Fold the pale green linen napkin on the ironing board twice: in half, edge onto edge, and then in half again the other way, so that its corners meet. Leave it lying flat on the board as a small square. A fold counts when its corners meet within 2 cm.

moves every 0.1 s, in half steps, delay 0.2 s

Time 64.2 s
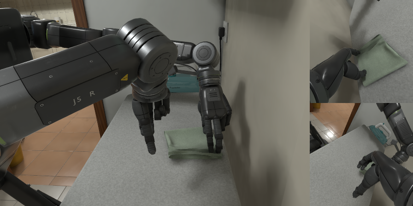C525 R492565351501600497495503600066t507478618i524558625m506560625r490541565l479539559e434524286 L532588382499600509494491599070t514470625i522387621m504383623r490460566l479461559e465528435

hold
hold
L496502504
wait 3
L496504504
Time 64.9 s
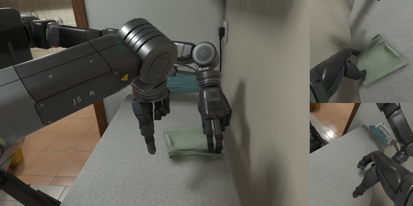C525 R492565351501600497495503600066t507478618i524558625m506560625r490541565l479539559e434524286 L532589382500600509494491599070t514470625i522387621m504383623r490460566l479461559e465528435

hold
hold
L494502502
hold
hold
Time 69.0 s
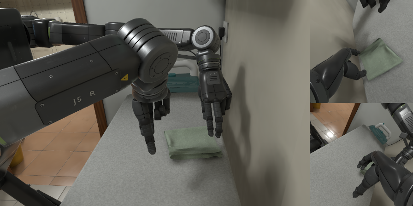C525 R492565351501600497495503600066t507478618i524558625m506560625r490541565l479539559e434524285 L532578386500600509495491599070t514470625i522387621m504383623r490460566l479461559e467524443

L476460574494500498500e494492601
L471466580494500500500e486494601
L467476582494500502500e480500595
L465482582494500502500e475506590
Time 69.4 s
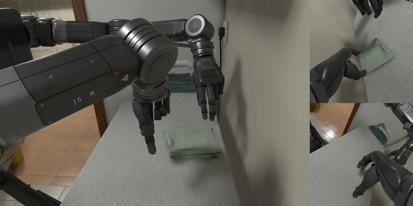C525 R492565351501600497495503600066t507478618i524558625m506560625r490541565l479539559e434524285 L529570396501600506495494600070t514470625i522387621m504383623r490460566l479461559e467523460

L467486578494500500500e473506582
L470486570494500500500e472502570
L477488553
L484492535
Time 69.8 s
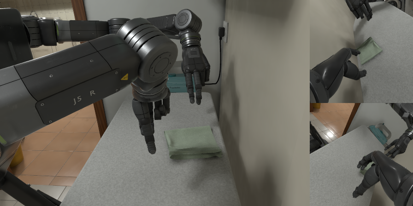C525 R492565351501600497495504600066t507478618i524558625m506560625r490541565l479539559e434524285 L523566412501600502495498600070t514470625i522387621m504383623r490460566l479461559e462523479

L491496517
hold
L498496500498500500500
hold
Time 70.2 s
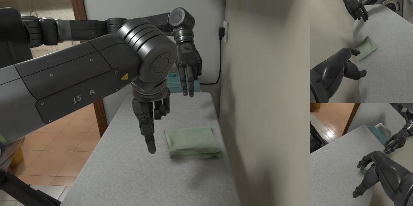C525 R492565351501600496495504600066t507478618i524558625m506560625r490541565l479539559e434524286 L520565420500600500495500600070t514470625i522387621m504384623r490460566l479461559e458523487

L496498500500500500500
hold
L498498500
hold
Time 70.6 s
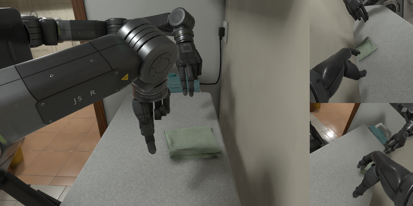C525 R492565351501600496495504600066t507478618i524558625m506560625r490541565l479539559e434524286 L520565420500600500495500600070t514470625i522387621m504384623r490460566l479461559e458523487

hold
hold
hold
hold
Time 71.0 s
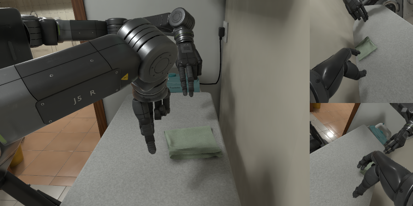C525 R492565351501600496495504600066t507478618i524558625m506560625r490541565l479539559e434524286 L520565420500600500495500600070t514470625i522387621m504384623r490460566l479461559e458523487

hold
hold
hold
hold
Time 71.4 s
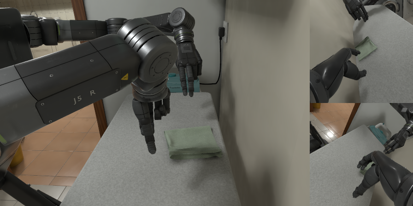C525 R492565351501600496495504600066t507478618i524558625m506560625r490541565l479539559e434524286 L520565420500600500495500600070t514470625i522387621m504384623r490460566l479461559e458523487

done
